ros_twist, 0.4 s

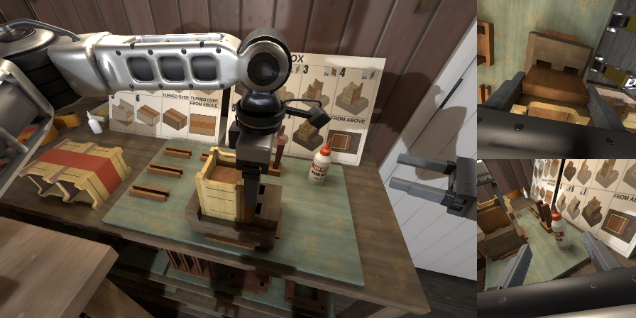R 474 -223 145, 41 89 -20, 91 -42 0, 75. L 380 51 147, 0 -1 -100, -100 -1 0, 87. Base. Head 14 42. Camera 121 20 431, 72 18 -67, 24 -97 0

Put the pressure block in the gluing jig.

right_twist: {linear: {x: 0.000, y: 0.000, z: 0.000}, angular: {x: 0.00, y: 0.00, z: 0.00}}
right_gripper: {position: 0.075}
left_twist: {linear: {x: 0.001, y: -0.001, z: -0.034}, angular: {x: 0.00, y: 0.00, z: 0.00}}
left_gripper: {position: 0.077}
cmd_vel: {linear: {x: 0.000, y: 0.000}, angular: {z: 0.000}}
head: {pan: 0.00, tilt: 0.00}
